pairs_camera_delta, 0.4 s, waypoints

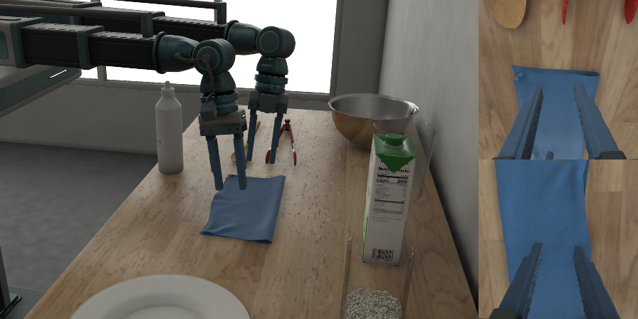R -16 45 1016, 12 97 23, -94 4 33, 37. L 46 -7 1138, -12 98 18, 99 13 -3, 37. Camera 488, 1 -92 -39

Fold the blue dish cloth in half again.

R: position x=+13 y=-23 z=+56 rotation rx=+11.2 ry=+26.1 rz=+4.3 | L: position x=+32 y=+3 z=-4 rotation rx=+1.3 ry=-20.5 rz=-10.0
